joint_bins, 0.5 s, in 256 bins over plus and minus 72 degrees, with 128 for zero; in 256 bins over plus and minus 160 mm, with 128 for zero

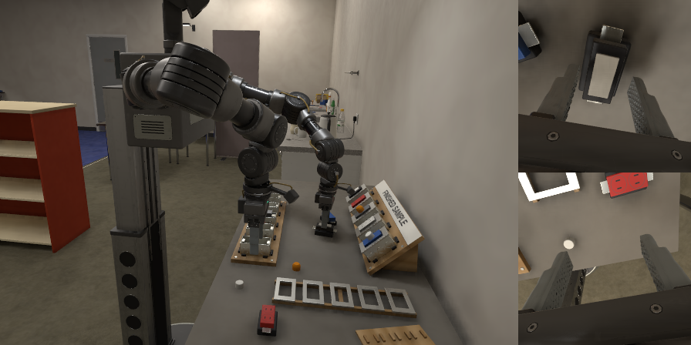R joints 102 56 -126 127 -65 -10 -24, 387 -364 207, 0 0 -100, 2 -100 0, 70. L joints 78 5 -123 58 -55 6 -40, 581 129 54, 0 0 -100, -17 -99 0, 51. Torso joints 929. Base. Camera 500 -1132 619, -14 95 -29, 99 15 2

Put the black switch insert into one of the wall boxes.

128 128 128 128 128 128 128 163 126 127 127 124 129 129 126 118 128 128 128 128
